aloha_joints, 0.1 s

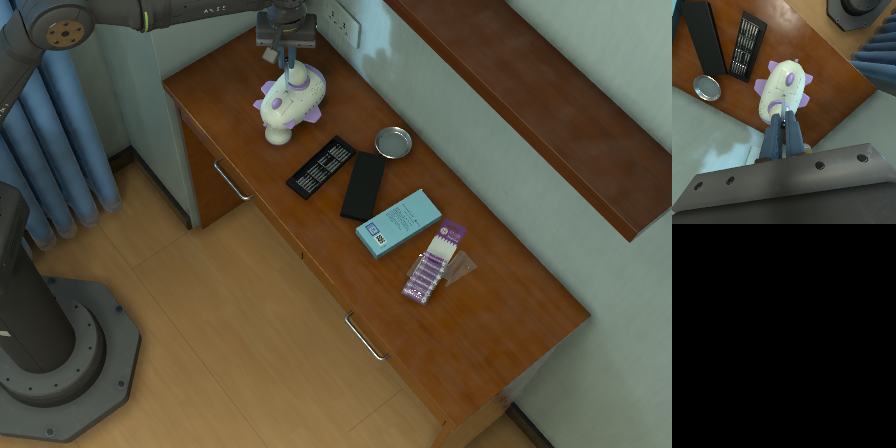R joints 60 51 50 0 79 115, 368 -600 232, 0 0 -100, -9 100 0, 7. Camera -712 -754 1701, 45 1 -89, 11 -99 4
[1.043, 0.886, 0.870, -0.004, 1.387, 2.010, 0.07]

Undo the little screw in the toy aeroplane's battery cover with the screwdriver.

[1.042, 0.888, 0.867, -0.004, 1.388, 1.776, 0.00]
